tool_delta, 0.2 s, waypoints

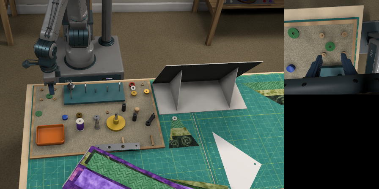R -294 1158 1048, 1 100 0, -20 0 98, 44. Base. Camera 1223, 7 74 67, 100 -9 0

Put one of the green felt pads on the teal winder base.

R513497505500501503503 B500500500
